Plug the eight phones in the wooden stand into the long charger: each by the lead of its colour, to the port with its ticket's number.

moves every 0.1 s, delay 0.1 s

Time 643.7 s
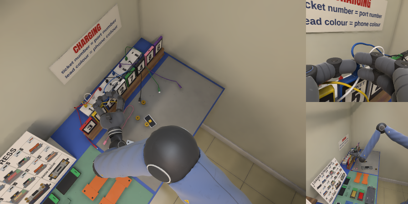C569 R447720344474507596597498526000t500487658i515504661m485512662e511612263

R502504500
hold
hold
hold
R503505499
R502506499
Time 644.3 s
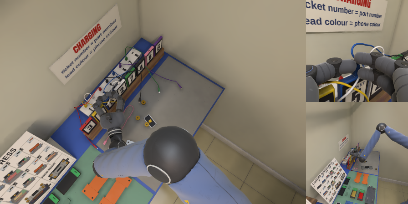C569 R447720344474507596597498526000t500487658i515504660m485512662e510612262

hold
hold
hold
hold
R503503499t500506496i500496496m500492495
R504500499t500499499i500505498m500500497
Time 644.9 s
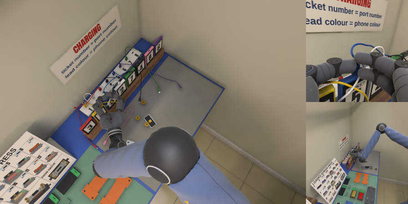C569 R447720344474507596597498526000t500488658i515504660m485512662e510612262

Rt500490501i500516500m500508498
R503499499t500487503i500516500m500511499
R503498496t500488502i500515501m500512500e492502493
R505497493t500495500i500508500m500511501e489499487
R505493487m500505501
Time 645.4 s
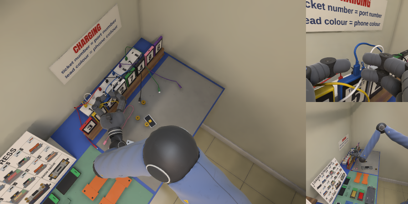C569 R448720343474507596597498526025t500475660i515522660m485523660e509610259

R506491482499500500500i500501500m500500501
R507488480496498498500m500498500
R507488481493496496500
R507488484491494495500
R506489487490493494500
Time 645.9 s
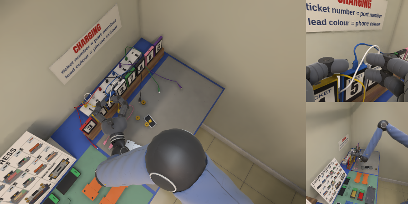C569 R450716334471515594595496530027t500475659i515524660m485524660e519599261

R505490489491492494500
R505492491492493496500e543484522
R503494493494495497500e536494523
R502496495e522500517
Re508503508
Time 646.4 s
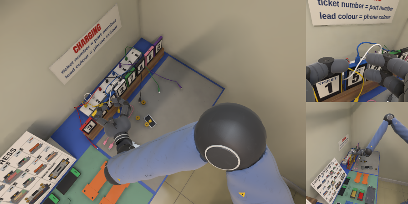C569 R452712329462530588591494541027t500475659i515524660m485524660e538589269

hold
hold
R507498499496500499500t500504500i500496500m500496500
R512499500490501498500t500502499i500499500m500499500e528492512
R519500500485501496500t500503500i500497500m500497500e532479502
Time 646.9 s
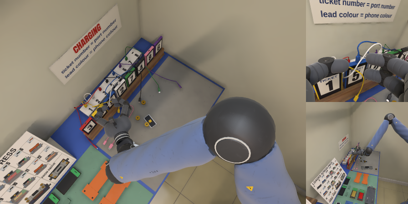C569 R454713329463534586591494542023t500476659i515522660m485522660e545587271

R523501500481502494500t500500499i500499500m500499500e532471492
R525501499479502494500t500501500i500498500m500498500e542478501
R526503501477503494500e551491516
R529507505475504493500t500501500e552500523
R532515512473506494500i500499500m500499500e547510527
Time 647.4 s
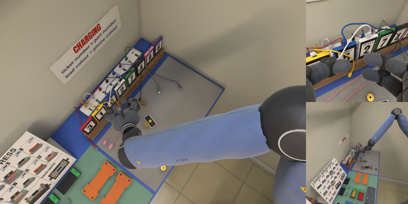C569 R466716329471566570592500538020t500478658i515520660m485520660e567577273

R535524518471508495500t500501500
R537532524470510495500i500499500m500499500
R535537529472511494500
R522541529477509493500
R507542526484507492500
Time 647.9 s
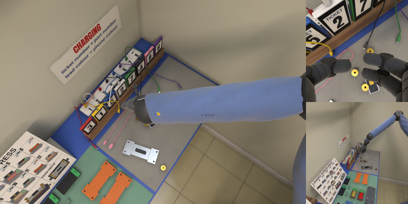C569 R484733340487594532598507521018t500479658i515519660m485519660e582591288

R497534519491504493500m500501500
R495523513496502496500
R497510506i500501500
R501501501500500500500
hold
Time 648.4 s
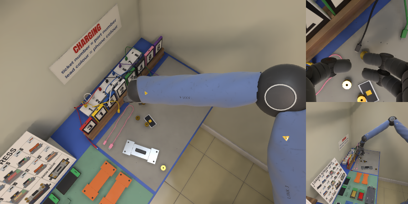C569 R483748348496598519599501515018t500479658i515519660m485520660e573601293

R501498499
hold
hold
R500499499
R500498499
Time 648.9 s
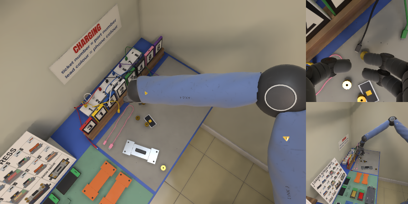C569 R483747348496598519599501516019t500479658i515520660m485520660e573601293

R500498499
hold
hold
R502501503501501500500t500502500i500498500m500498500
R502503507502502500500i500499500m500499500
R503507512504503500500t500501500i500498500m500498500
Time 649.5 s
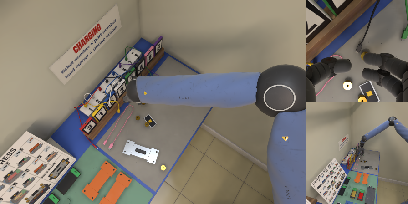C569 R483748349496598520599501515017t500480658i515519660m485519660e572602294

R503510516505503501500t500501500
R503511518506504501500t500499500i500501500m500500501
R503511518506504501500t500500501i500500501m500500501
R502511514505503501500m500499500
R502511510503502501500i500499500m500499499
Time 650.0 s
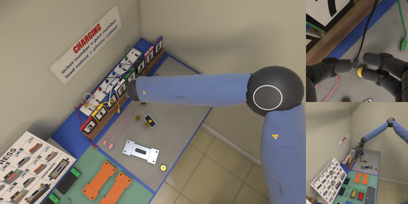C569 R484755358497596529600501508016t500480659i515519660m485519661e569608296

R502509506
R502508504
R501506502t500500499
R501504500
hold
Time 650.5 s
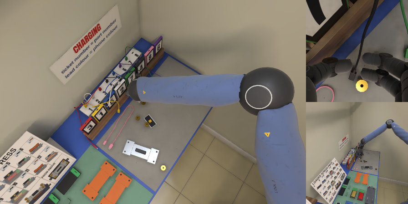C569 R484760362497595530600501507015t500481659i515518660m485517660e568611298

hold
hold
R501498500
Rt500504500i500496500m500496500
Rt500505500i500495500
Ri500495500m500496500
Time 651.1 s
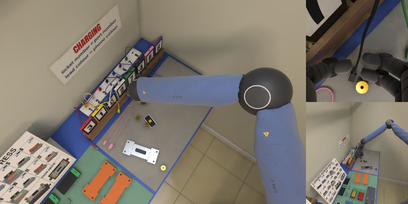C569 R484760362497595531600501507011t500482658i515516660m485516660e568611298

Rt500504500i500495500m500495500
Rt500503500i500495500
Rt500503500i500495500m500495500
Rt500504500i500495500m500495500
Rt500504500i500495500m500495500
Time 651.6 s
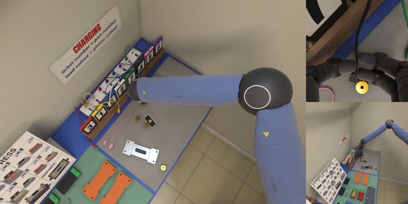C569 R484760362497595531600501507000t500488659i515509660m485509660e568611298

Rt500504500i500494499m500495500
Rt500505500m500501500
Rt500502498i500497498m500499499
Rt500504497i500496497m500497498
Rt500505496i500494496m500495498
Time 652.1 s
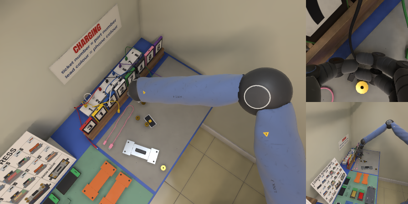C569 R484760362497595531600501507000t500490660i515507661m485507660e568611298

R501497500
R502495502
R504493505
R507492507500498499500
R511494509500495498500
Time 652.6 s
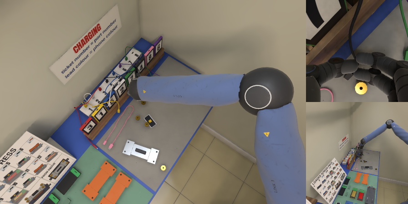C569 R485759363497595531600501507000t500490659i515507661m485505660e569610297

R514496510501493498500
R515498511501492498500
R516500510500492497500
R513502506500493498500
R510504503501496499500
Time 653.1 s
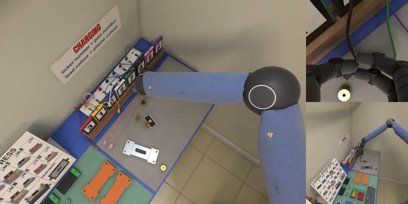C569 R492759369498595531598496521000t500490659i515507661m485505660e570608296

R506503500
R504502499500499500500
R502500498
R501499498500500500500
hold
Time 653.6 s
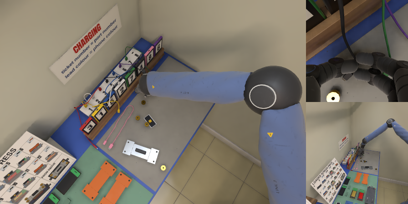C569 R494761369497595531597496524000t500490659i515507661m485505660e570608297

hold
hold
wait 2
R502497499
hold
hold
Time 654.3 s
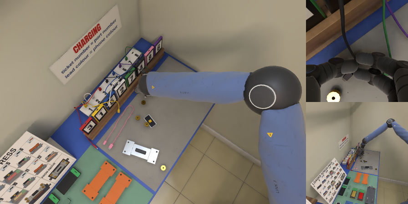C569 R494761369497595531597495523000t500490659i515507661m485505660e571608297

hold
R502497499499494499500
R503496498499487498500
R504496498499479498500
R506498497499474498500
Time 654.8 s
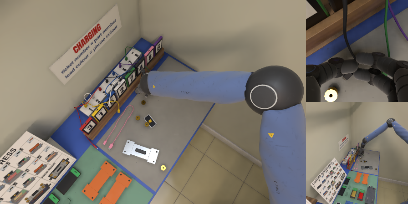C569 R494760369495595529593494536000t500490659i515507661m485505660e571605295

R505498498499477498500
R504499498499484499500
hold
R501499499500498500500
hold
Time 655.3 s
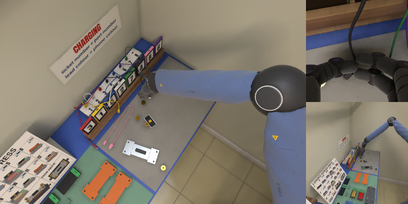C569 R496761368489596526578492562000t500490659i515507661m485505660e572603294

hold
hold
hold
Rt500501498i500499498m500502499
Rt500495499i500506499m500509500
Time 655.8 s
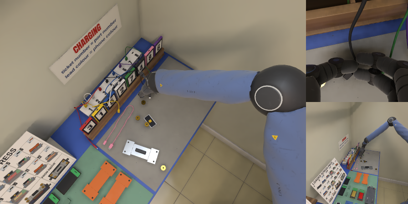C569 R496761368490596526578492562000t500490659i515507661m485505660e572603294

Rt500490500i500511500m500514501
Rt500489500i500512500m500512501
Rt500493500i500508500
Rt500498500i500503500
hold
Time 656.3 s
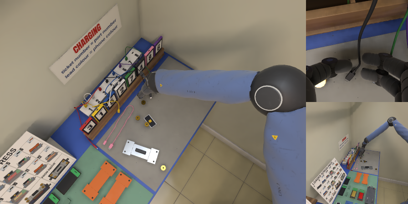C569 R496761368490596526578492562017t500479658i515519660m485519660e572603294

hold
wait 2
R502496499
R502493498
R502488495500504501500
R502484493500508502500
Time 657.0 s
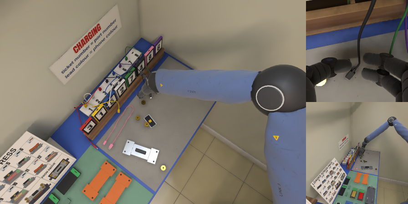C569 R496759367490596526580492560017t500480659i515519660m485519660e573601293

R502480489499515504500
R501479486499520506500
R501483487499519505500
R501489491499513503500
R500494495500507502500
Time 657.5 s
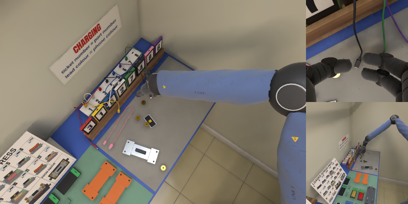C569 R496750362490595528594500535017t500480659i515519660m485519660e579597292

hold
hold
hold
R502502500500502499500
R503507500500503498500
R503514501500505496500
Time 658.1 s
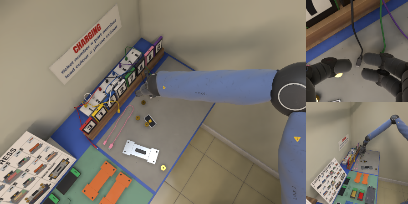C569 R496751362491595528595500531017t500480659i515519660m485519660e578598292

R502517502500507496500
R502515501501506496500
R503510500501504497500
R502503499
R502500499500501500500
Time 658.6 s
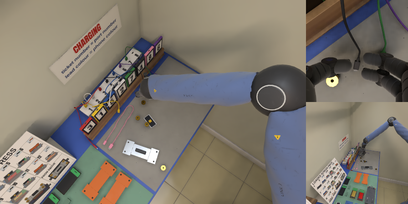C569 R497759363500596529597493522017t500480659i515519660m485519660e571603294

hold
R501498499
R501498499
R501500499
R501503500
R501506501
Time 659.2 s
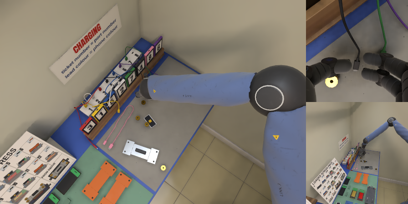C569 R497760363500596529597494522017t500480659i515519660m485519660e571604295

R501508501
R501507501
R501503501
R501500500
hold
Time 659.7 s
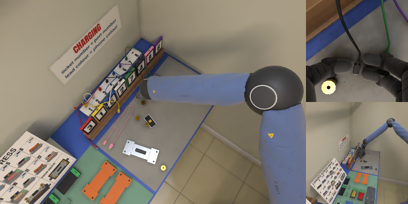C569 R497764364500596529597494522017t500480659i515519660m485519660e570607296

hold
Rt500506500i500495500m500495500
hold
Rt500505500i500495500m500495500
Rt500504500i500495500m500495500
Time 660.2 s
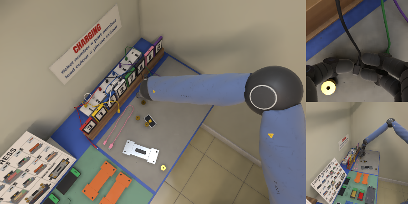C569 R497764364500596529597494522008t500484659i515515660m485515660e570607296

Rt500498500i500495500m500499500
Ri500494500
Ri500494499m500501499
Ri500494499
Ri500494499
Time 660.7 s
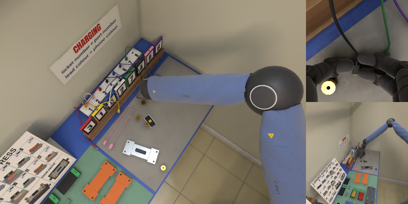C569 R497764364500596529597494522006t500483659i515509661m485514660e570607296

Rt500501500i500499499
Rt500503499i500499499m500498500
Rt500505498i500498498m500497499
Rt500504498
Rm500497499
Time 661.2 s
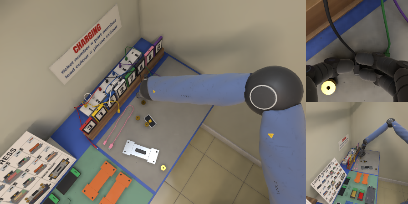C569 R497764364500596529597494522004t500484658i515507660m485515660e570607296

hold
Rt500503499m500496499
R501498499i500497498
R501495498
R501490497
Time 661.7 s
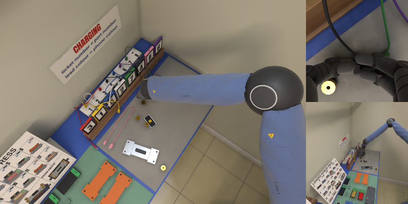C569 R497763364500596529597494522003t500485658i515506660m485514660e570606296

R501485497t500504498m500496498
R501482496i500496498
R501481496
R501484497t500503499
R501489498
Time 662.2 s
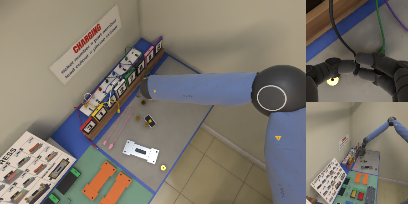C569 R497756362500596529597494522001t500486657i515506660m485513660e572601293

R501493498
hold
hold
Rm500496498
hold
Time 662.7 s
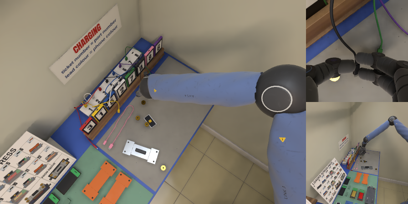C569 R497754362500596529597494522001t500486657i515506660m485513660e572600293

R502494499502500501500t500505498i500494497m500494497
R503487499504499502500t500507497m500493497
R504476499507497504500i500493496
R505465499512495506500t500507497
R505456500516493507500i500493496m500493496
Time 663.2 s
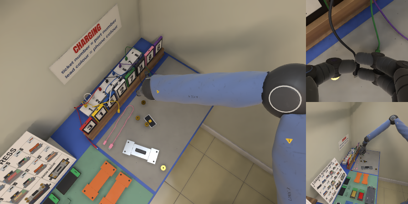C569 R498747362495593537597496524000t500487658i515506660m485512660e578592288

R505451502520493507500
R502449506523493507500i500493496
R499447510526494506500
R495450515527495506500
R491459519526496506500
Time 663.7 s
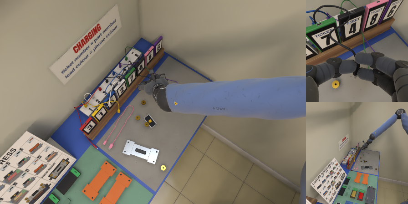C569 R498720366479569569594495534000t500487658i515505660m485512660e583576277

R486470526524497506500
R482480532521499507500
R481489534518500507500
R482498531516500506500
R485505527513499505500
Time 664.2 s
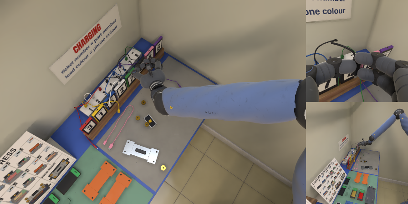C569 R489708382471537588593491535000t500487658i515505660m485512660e574583281

R489512522509499505500
R493515517506499504500
R495515514505499502500
R496512510503500501500
R498508506501500501500
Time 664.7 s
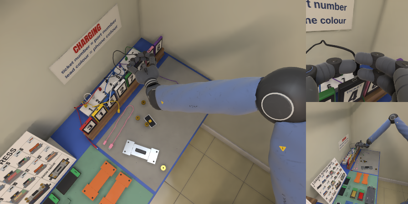C569 R483714393468523592593492535000t500487658i515505660m485512660e567595288

R499503502
hold
R501499499
hold
hold
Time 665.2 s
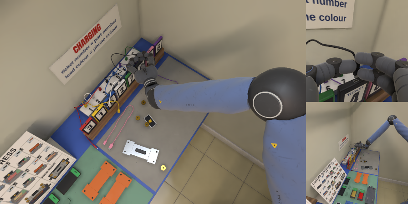C569 R482716394468522592593493535000t500487658i515505661m485512660e567597289

hold
hold
hold
hold
hold
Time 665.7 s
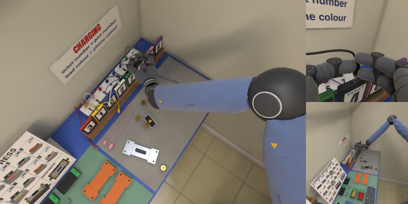C569 R482716394468522592593493535000t500487658i515505661m485512660e567597289

hold
hold
hold
hold
hold
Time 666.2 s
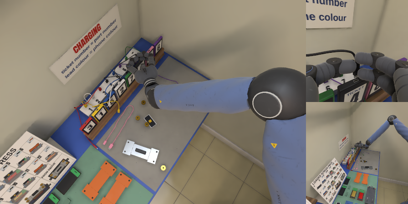C569 R482716394468522592593493535000t500487658i515505661m485512660e567597289

hold
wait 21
R501498499502502500500
R501498499503505500500
R500499499506508500500
R500499499508511500500
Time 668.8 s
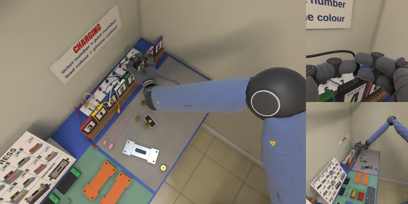C569 R482716394474518595595491528000t500487658i515505661m485512660e567602292

R500499499508510500500
R500498499506507500500
hold
hold
hold
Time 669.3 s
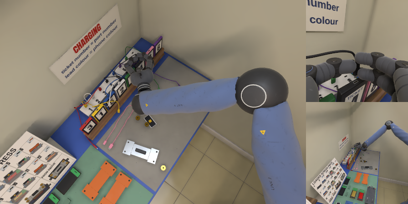C569 R482716394483511598598489518000t500487658i515505661m485512660e568615299

hold
R503502497501500500500t500507496
R504504494i500492496m500492496
R503504496t500508496
R502501499
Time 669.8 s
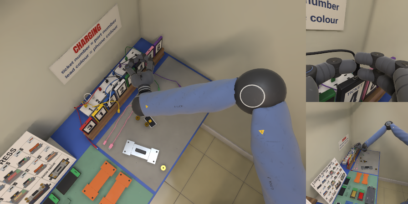C569 R483718393483510598598488518000t500487658i515505661m485512661e568617300

R501500501
R501500501
R502501500502500503500
R503501499504500506500
R503501498504500505500
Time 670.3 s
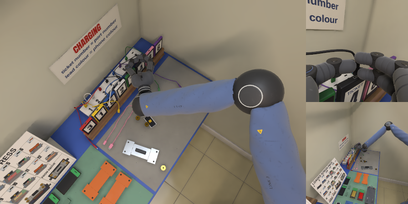C569 R483719394483507598598492517000t500487658i515505661m485512661e568619301

R502502498502500503500
R503502498
R503503498
R503504497
R503505498
